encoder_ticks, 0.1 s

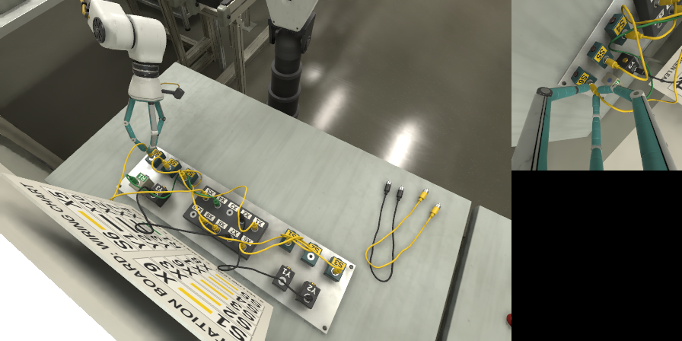R joints 100 59 -112 119 -126 57 -110, 571 -203 81, 58 6 -82, 82 3 58, 13, tips 0 -22 200, 8 3 200, -8 3 199. Torso joints 394. Base. Camera 772 259 688, -40 -22 -89, -45 89 -2
3189,2715,773,3397,610,2702,802,13,0,-22,200,8,3,200,-8,3,199,394,0,0,2048

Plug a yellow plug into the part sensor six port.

3184,2715,771,3395,605,2698,804,0,0,-22,200,1,1,197,-1,2,197,393,0,0,2048
